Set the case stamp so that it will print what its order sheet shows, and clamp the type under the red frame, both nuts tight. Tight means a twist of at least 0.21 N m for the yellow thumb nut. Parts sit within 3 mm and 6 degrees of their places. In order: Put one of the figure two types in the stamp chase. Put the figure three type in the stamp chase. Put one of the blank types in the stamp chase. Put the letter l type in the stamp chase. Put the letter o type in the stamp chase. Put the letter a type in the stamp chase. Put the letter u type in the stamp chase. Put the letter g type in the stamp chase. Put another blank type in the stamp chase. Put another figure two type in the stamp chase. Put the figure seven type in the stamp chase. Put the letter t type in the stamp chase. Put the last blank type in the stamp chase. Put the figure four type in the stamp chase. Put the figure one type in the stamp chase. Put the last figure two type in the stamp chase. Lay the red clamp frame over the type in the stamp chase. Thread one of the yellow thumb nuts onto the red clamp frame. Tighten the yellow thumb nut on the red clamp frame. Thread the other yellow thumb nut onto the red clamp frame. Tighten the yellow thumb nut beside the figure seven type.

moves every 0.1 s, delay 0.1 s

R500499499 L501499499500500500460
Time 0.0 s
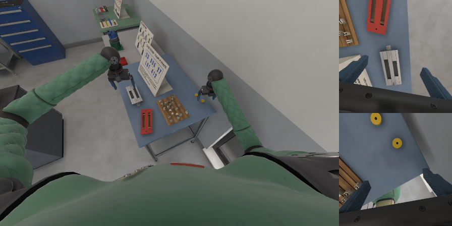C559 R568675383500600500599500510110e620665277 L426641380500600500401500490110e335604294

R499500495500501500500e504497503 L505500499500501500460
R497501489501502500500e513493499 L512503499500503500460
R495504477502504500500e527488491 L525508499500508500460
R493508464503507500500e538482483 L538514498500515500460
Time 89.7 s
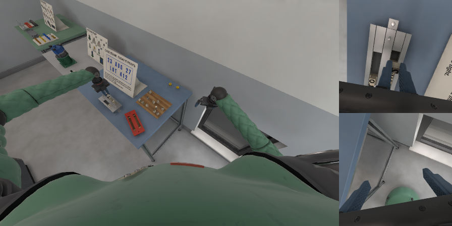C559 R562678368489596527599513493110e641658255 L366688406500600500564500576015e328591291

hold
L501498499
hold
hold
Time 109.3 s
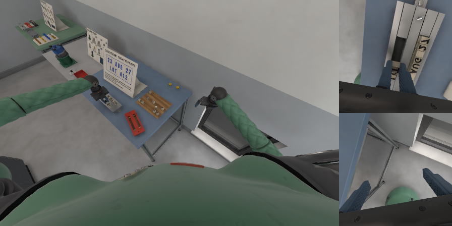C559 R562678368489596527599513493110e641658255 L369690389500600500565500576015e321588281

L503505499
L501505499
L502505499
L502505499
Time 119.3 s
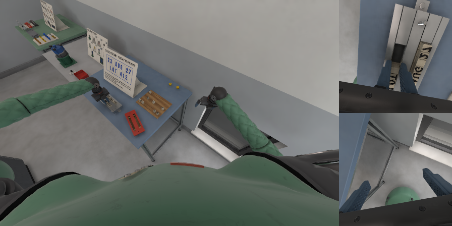C559 R562678369489596527599513493110e641658255 L367695391500600500565499576029e322591282

hold
hold
L501497499
L501490499
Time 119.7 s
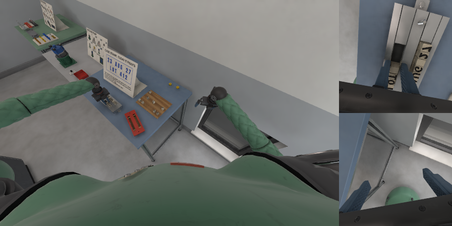C559 R562678368489596527599513493110e641658255 L367695391500600500565500576022e322591282

L503483499
L513477497
L527476494
L545482491e506499512
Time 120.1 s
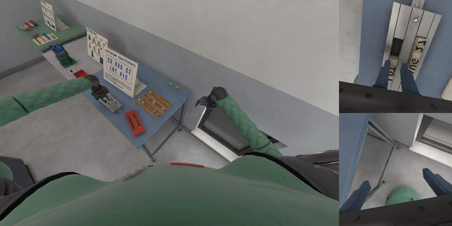C559 R562678368489596527599513493110e641658255 L371689390500600500565500576022e322589282

L557490488
L564495487
L566498487
L565498487
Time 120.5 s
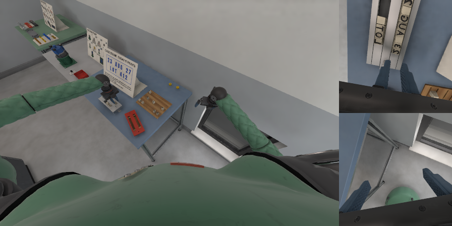C559 R562678369489596527599513493110e641658255 L394686386500600500565500576022e324590286

L565498487e521514526
L566499486e523514528
L566499486e526516529
L566499486e528518529
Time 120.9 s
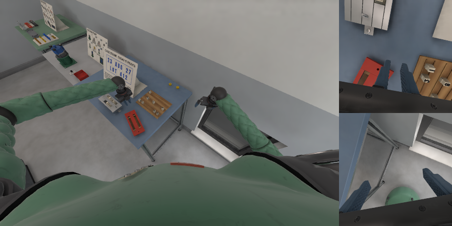C559 R562678368489596527599513493110e641658255 L420686381500600500565500576022e331595295

L564498487e531518529
L564499487e533518530
L565499487e536519530
L562502487e537520528
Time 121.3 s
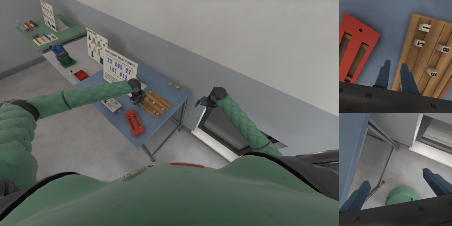C559 R562678368489596527599513493110e640658255 L447686376500600500565500576022e342602306

L554504488e535518524
L538508491
L521509494
L507505497
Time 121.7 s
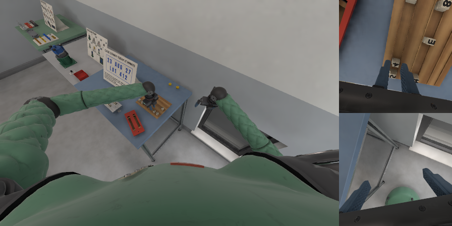C559 R562678368489596527599514493110e640658255 L466688372499600500565500576022e355609315

hold
hold
hold
L500499499
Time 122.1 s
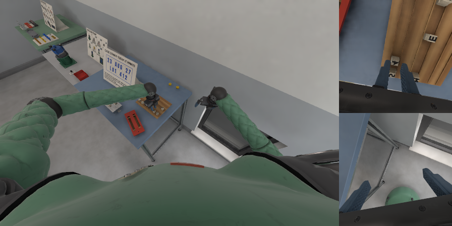C559 R562678368489596527599514493110e640658255 L467689371500600500565500576022e357610316

hold
L499499499
L498500499
hold
L498499498
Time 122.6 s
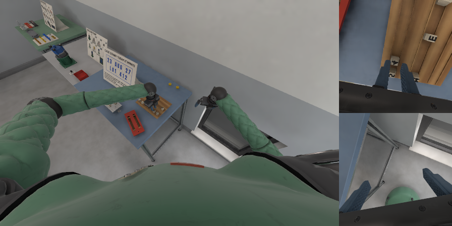C559 R562678368489596527599514493110e640658255 L467689372500600500565500576022e356610316

hold
hold
L499505499500498500500
L499511499
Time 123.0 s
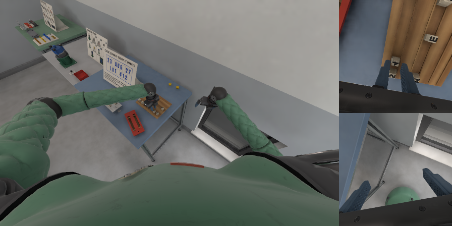C559 R562678368489596527599514493110e640658255 L467690371500600500565500576022e356610316

L499514498
L499512498
L499509499
L499505499501500500488
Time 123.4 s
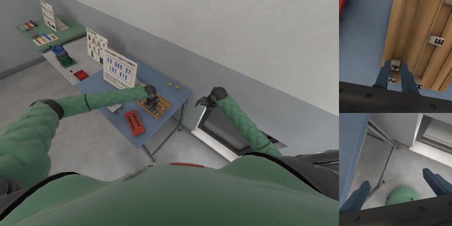C559 R562678368489596527599514493110e640658255 L467695371500600500563500577022e357613315

hold
hold
hold
L499497499
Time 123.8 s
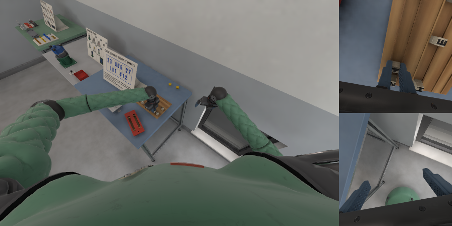C559 R562678368489596527599514493110e640658255 L467696371500600501563500577015e357614315

L499491499500500500494
L498483499
L494474500
L486469502
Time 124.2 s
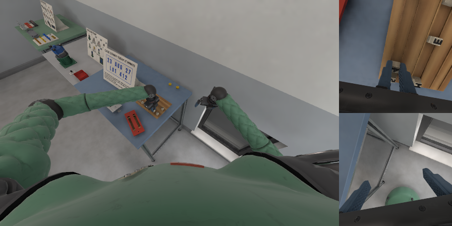C559 R562678368489596527599514493110e640658255 L467692371500600501563500577015e357612315

L469473506
L452482509
L440491511e468480479
L437496512e469481477
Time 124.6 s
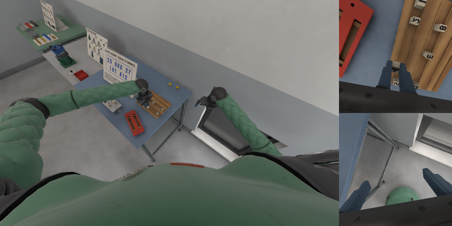C559 R562678368489596527599514493110e640658255 L452683374500600501563500577015e348605311

L436499512e472482477
L436499513
L436498513500501500500
L438498512
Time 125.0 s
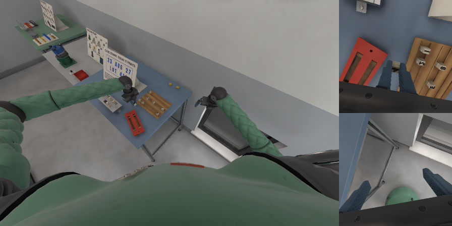C559 R562678368489596527599514493110e641658255 L426683380500600500563500577015e335597300

L437498512
L436499512
L436499513
L438499513e489489487
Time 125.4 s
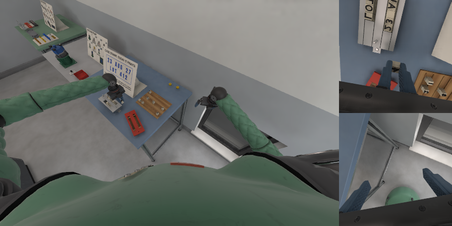C559 R562678368489596527599513493110e641658255 L400683385500600500564500577015e327592290

L437499513e491489490
L439500512e493492492
L445506510500501501500
L453511509
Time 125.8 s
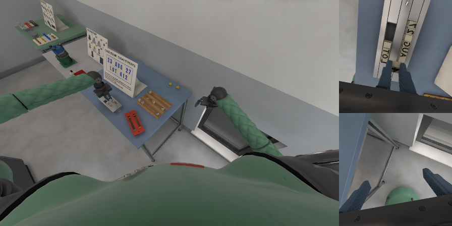C559 R562678368489596527599513493110e641658255 L375684391500600500564500577015e322587284

L470515506
L485515502
L497509500
hold
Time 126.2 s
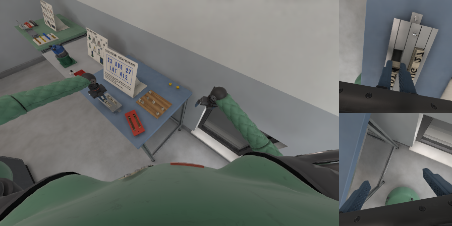C559 R563678368489596527599513493110e641658255 L363690393500600500565500576015e322588282

hold
L501498499
hold
hold
L501498500
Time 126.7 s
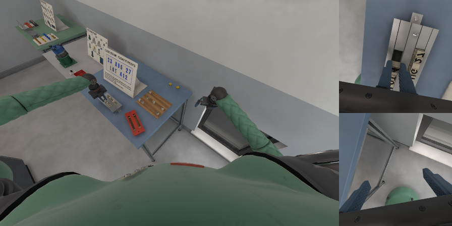C559 R562678368489596527599513493110e641658255 L363690393499600500565500576015e322589282

L502497500
hold
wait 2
L503501498
L504503496
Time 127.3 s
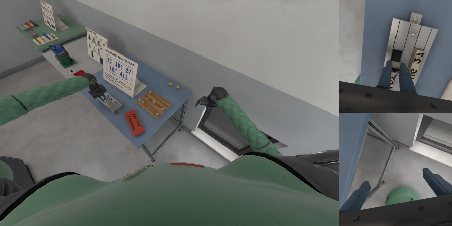C559 R562678368489596527599513493110e641658255 L364690394499600500565500576015e322589283

L504505496
L502505498
L502506499
L502505499
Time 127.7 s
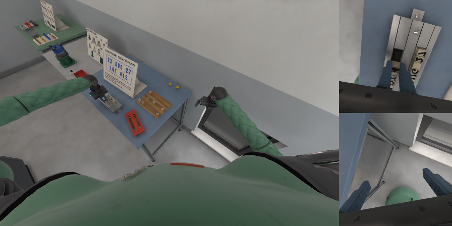C559 R562678368489596527599513493110e641658255 L365692393499600500565500576015e322590283

L502504499
L502503499
hold
hold
